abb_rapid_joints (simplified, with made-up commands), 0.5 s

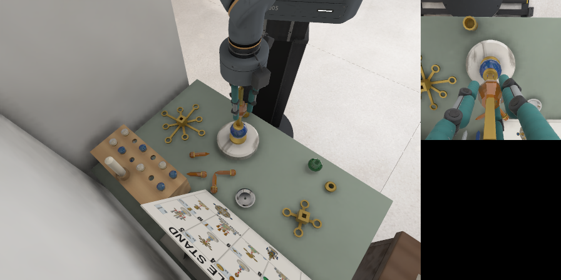R joints -45 84 33 130 -5 20 -58, 395 -73 188, 0 0 -100, -24 97 0, 36. Torso joints 877. Base. Camera 792 -32 706, -48 -17 -86, -21 97 -7
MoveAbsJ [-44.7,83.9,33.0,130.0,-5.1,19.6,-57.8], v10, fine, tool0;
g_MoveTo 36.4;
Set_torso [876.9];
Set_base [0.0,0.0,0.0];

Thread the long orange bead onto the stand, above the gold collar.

MoveAbsJ [-45.2,84.5,36.1,129.9,-4.0,16.1,-57.2], v40, fine, tool0;
g_MoveTo 32.2;
